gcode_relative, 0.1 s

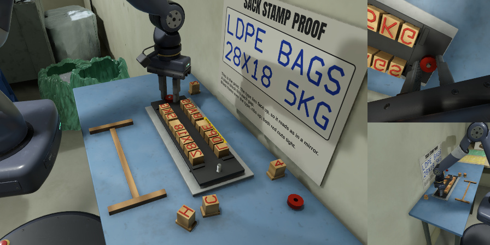R 475 145 47, 0 0 -100, -80 59 0, 28. Camera 387 -552 460, 15 80 -59, 98 -18 -1

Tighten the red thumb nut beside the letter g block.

G91 G1 X-0.2 Y0.4 Z0.0 A0.0 B0.0 C-1.2 S16.1
